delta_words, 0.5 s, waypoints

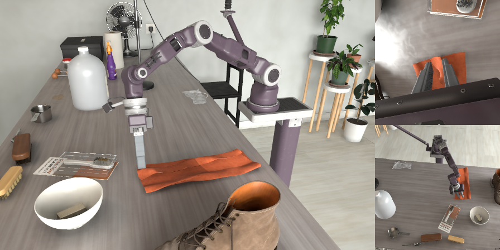R -137 470 702, 8 93 -36, -20 37 91, 22. Camera 510, 0 44 90, 100 0 0

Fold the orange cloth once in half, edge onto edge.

R right 83 up 47 away 35 tipaway 7 ccw 1 tipleft 1 open 11
